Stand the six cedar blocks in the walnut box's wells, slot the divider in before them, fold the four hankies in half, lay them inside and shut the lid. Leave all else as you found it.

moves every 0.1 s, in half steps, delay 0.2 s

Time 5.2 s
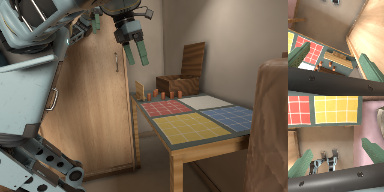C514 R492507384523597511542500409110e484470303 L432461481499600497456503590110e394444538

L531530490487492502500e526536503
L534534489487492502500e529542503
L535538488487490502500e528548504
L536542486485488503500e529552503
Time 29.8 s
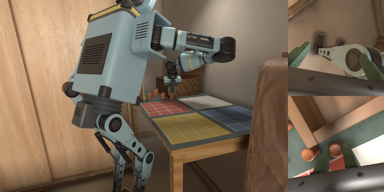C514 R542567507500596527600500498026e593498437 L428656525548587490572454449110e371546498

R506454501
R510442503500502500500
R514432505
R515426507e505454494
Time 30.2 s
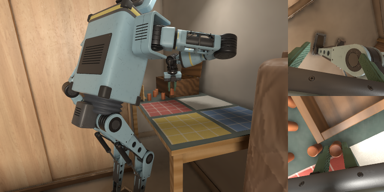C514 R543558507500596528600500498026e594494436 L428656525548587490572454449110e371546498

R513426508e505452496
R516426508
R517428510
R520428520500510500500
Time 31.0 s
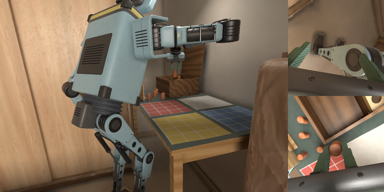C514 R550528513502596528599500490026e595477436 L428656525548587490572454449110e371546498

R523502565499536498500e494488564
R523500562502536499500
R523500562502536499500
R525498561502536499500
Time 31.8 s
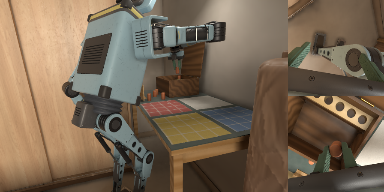C514 R560526539516596522581500441026e592475462 L428656525548587490572454449110e372545498

R523502562502536499500
R523502562502536499500
R522504561500536500500
R522504561500536500500
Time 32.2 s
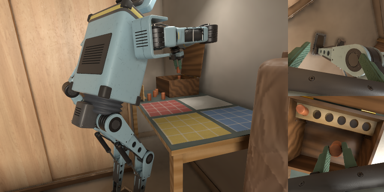C514 R565527553521596517562500421026e587475474 L428656525548587490572454449110e372545498

R523502562502534499500
R523502562502534499500
R522506561500534500500
R526530550500522500500
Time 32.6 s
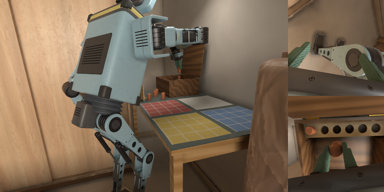C514 R570527566525596510539500408026e580476487 L428656525548587490572454449110e372545498

R530556538
R522558521
R511542509
R502534503
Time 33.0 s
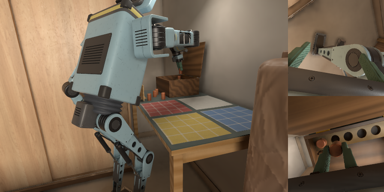C514 R576534577526596506523499403026e572479497 L428657525548587490572454449110e372545498

R501532502
R500522500
hold
R500500500
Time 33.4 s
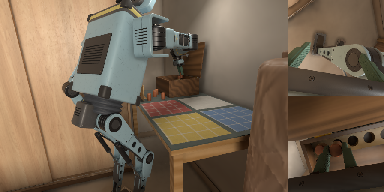C514 R577542578526596506523500403026e570483498 L428656525548587490572454449110e372545498

hold
R500500500
R499506498
R499510498500500497500
R499514498
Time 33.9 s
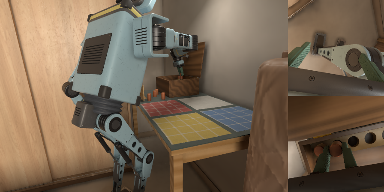C514 R577543578526596506523500403026e570484498 L428656525548587490572454449110e372545498

R498514501
R500516500
R500516500
R500516500
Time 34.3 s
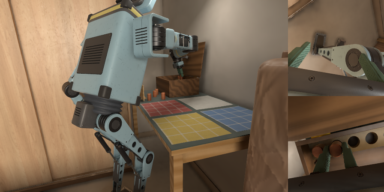C514 R577545578527596507523500403026e570485498 L428656525548587490572454449110e372545498

R500514500
R500510500
hold
R500502500
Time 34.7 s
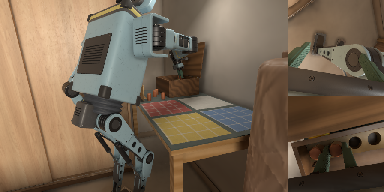C514 R577549578528596506523500403026e570487499 L428656525548587490572454449110e372545498

hold
R500502500498500501514
R500502500500500500506
hold
hold
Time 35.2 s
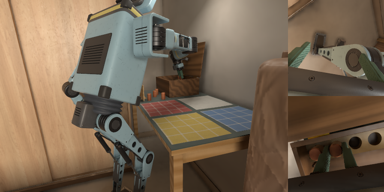C514 R577549578527596506523499403033e570487499 L428656525548587490572454449110e372545498

hold
hold
R502486499
R503472500
R503466500
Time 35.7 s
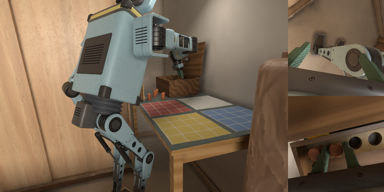C514 R577549578528596507523500403032e570487499 L428656525548587490572454449110e372545498

R499466498
R496450498
R487440492498500501514
R467456465498496501500
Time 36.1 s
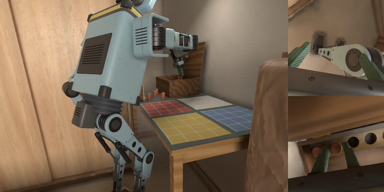C514 R577543578528596507523500403032e571484498 L428656525548587490572454449110e372545498

R450484435500492500500
R443498418500490500500
R439502416498490501500
R436504415498490501500
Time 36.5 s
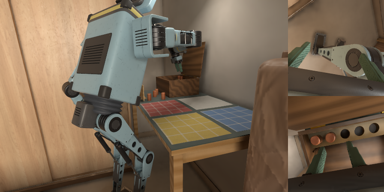C514 R571534571527596507526500404046e576479492 L428657525548587490572454449110e372545498

R437502413498490501500e528494457
R438502414500490503500e523492461
R439502416500492503500
R439502416498492501500
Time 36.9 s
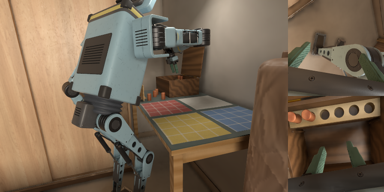C514 R557534553527596509534500406046e584478482 L428657525548587490572454449110e371546498

R438506414498490501500
R435504414498490501500
R434502412498490501500
R434502412498490501500
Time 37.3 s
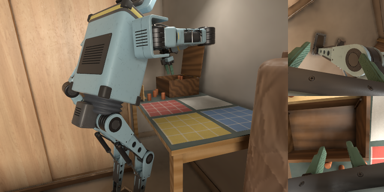C514 R544534535525596512540500409046e587478476 L428656525548587490572454449110e371546498

R439508416498490501500
R460538438e496522508
R485570462e499544498
R496588474e500556493
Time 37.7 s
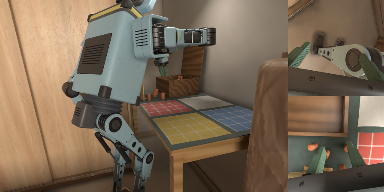C514 R531535516524596513547500412046e587479475 L428656525548587490572454449110e371546498

R496590478
R497574482
R496554488
R498542494
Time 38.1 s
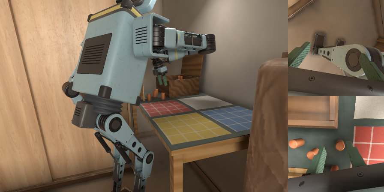C514 R529552509524596513548500412046e587490475 L428656525548587490572454449110e371546498

R500536500
R501534502
R500532500
R500520500
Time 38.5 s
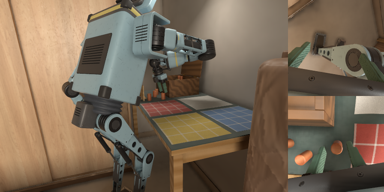C514 R528562508524596513548500412046e586496473 L428656525548587490572454449110e371546498

hold
R500500500
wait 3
R500500500500500500473
hold
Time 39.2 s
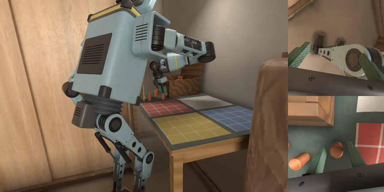C514 R528566508524596513548500412046e586499473 L428656525548587490572454449110e371546498

hold
hold
hold
hold
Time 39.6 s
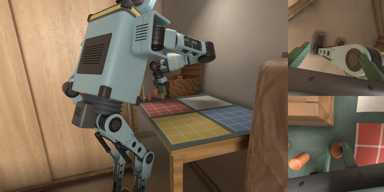C514 R528566508524596513548500412026e586499473 L428656525548587490572454449110e371546498

R500500500500500500490
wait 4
R498484501
R498466501
R498458501502500499500
R500458503
R500446507
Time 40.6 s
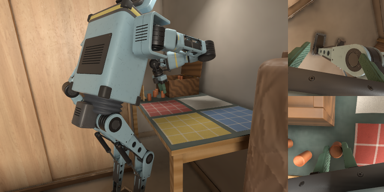C514 R528562508524596513548500412026e586497473 L428656525548587490572454449110e371546498

R503432510
R502426513e503444510
R502426516
R501428519
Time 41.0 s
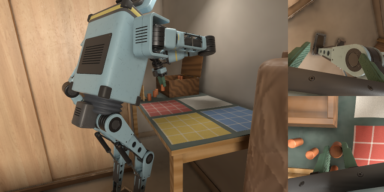C514 R528549510524596514548501412026e587490475 L428656525548587490572454449110e371546498

R504428519
R512426523500502500500
R523430532500504500500
R544460550500508500500
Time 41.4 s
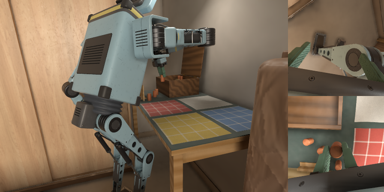C514 R529533514524596514548500412026e587479476 L428656525548587490572454449110e371546498

R560490565500510500500
R568502574500510500500
R570500576500510500500e500498497
R567500572502510499500
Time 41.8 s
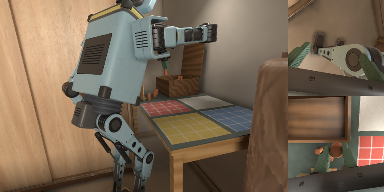C514 R539526525524596512542500409026e588474474 L428656525548587490572454449110e371546498

R566502571502510499500
R568506569502512499500
R572504572500512497500
R572502572502510499500
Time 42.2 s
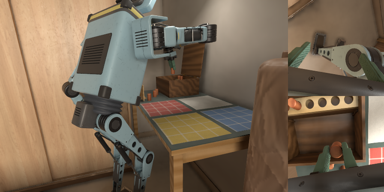C514 R554526541525596509535500406026e587474474 L428656525548587490572454449110e372545498

R569500571502510499500
R568500569502510499500
R567508568502510499500
R556532556
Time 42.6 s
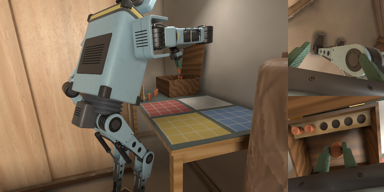C514 R569526556526596507527500404026e585475480 L428656525548587490572454449110e372545498

R539554541
R519556523500500497500
R505546511
R502538503
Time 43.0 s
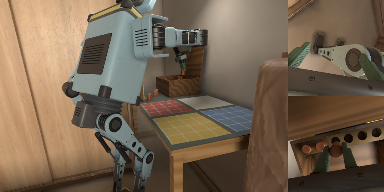C514 R579534566526596506524500403026e581479487 L428657525548587490572454449110e372545498

R501534502
R501522502
hold
hold
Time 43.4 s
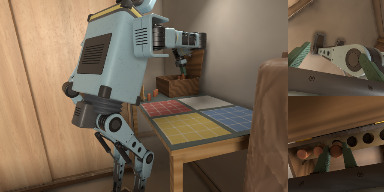C514 R580542567527596506524500403026e580483488 L428656525548587490572454449110e372545498

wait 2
R501506502
R501512502501500502500
R501516502
R503516500
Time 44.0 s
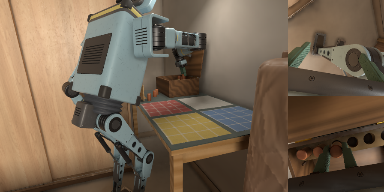C514 R580542567527596507524500403026e579484488 L428656525548587490572454449110e372545498

R500516500
R500514500
R500514500
R500514500
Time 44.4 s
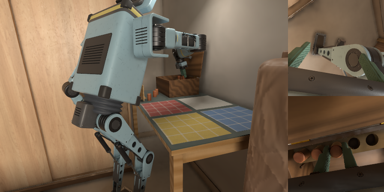C514 R580546567526596507524501403026e579485488 L428656525548587490572454449110e372545498

R500510500
hold
hold
hold
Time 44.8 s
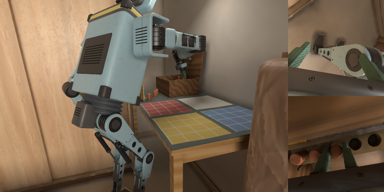C514 R580548568526596507524501403026e579487488 L428656525548587490572454449110e372545498

R500502500500500500515
R500502500500500500506
hold
hold
hold
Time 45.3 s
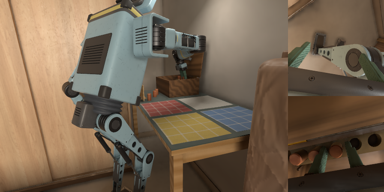C514 R580549567526596507524501403033e579487488 L428656525548587490572454449110e372545498

hold
R500486500
R500472500
R500466500
R499466498
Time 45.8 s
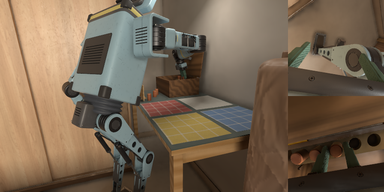C514 R580547568527596507524501403032e579486488 L428656525548587490572454449110e372546498

R493450497
R484438495498498501514
R455454478500490500500
R428484458500482500500
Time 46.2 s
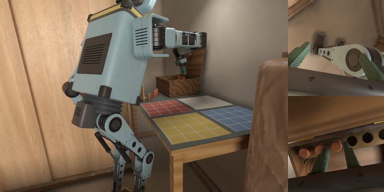C514 R579537567526596507524501403032e580482488 L428656525548587490572454449110e372546498

R416500449500478500500
R415502451498478501500e511492482
R414504453498478501500
R414504453500478500500
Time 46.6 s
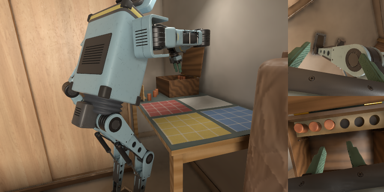C514 R564533559525596511537501407046e583479483 L428656525548587490572454449110e372545498

R413504452500476500500
R414502449497476500500
R414504449497476500500
R414504449498478501500
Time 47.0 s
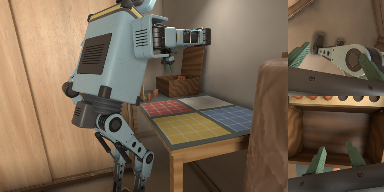C514 R546534548524596515552501415046e584478482 L428656525548587490572454449110e371546498

R414502449498478501500
R412502450500476500500
R410502451500476500500
R418508456498478501500
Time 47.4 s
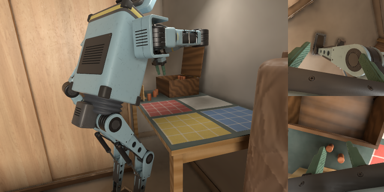C514 R527534537521596518566500425046e581479485 L428656525548587490572454449110e371546498

R450538469
R485572483498496501500
R502586489
R503584490e501544494
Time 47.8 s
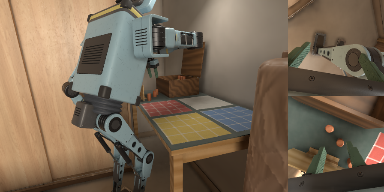C514 R514540529519596520575500433046e576481492 L427657525548587490572454449110e371545498

R501570492
R503556493
R503542498
R503536500
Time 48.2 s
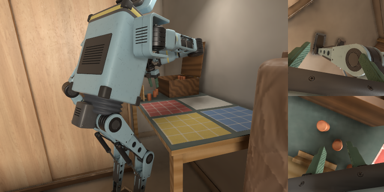C514 R514556528518596520575500434046e576491492 L428656525548587490572454449110e371546498

R500534500
R500532500
R500518500
hold
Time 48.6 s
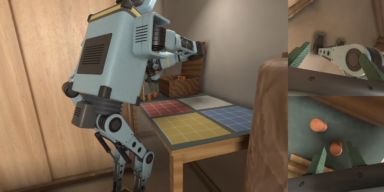C514 R515565527518596520575500434046e576496491 L428656525548587490572454449110e371546498

hold
hold
hold
R500500500500500500473
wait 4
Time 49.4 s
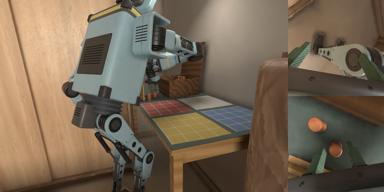C514 R515566527518596520575500434046e575497490 L428656525548587490572454449110e371546498

hold
hold
hold
hold
R500500500500500500490
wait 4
R498468501502500499500
R497436502
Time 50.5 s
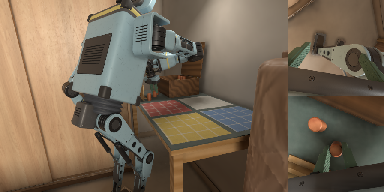C514 R515566527518596520575500434026e575497491 L428656525548587490572454449110e371546498

R495422504
R497426507
R499428508
R500426507
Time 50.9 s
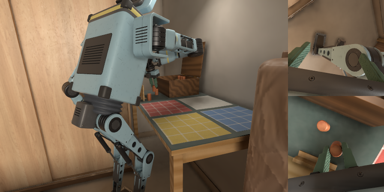C514 R514553528519596521575500434026e576491492 L428656525548587490572454449110e371546498

R497426507
R501426509
R511426522500504500500
R528430532500510500500
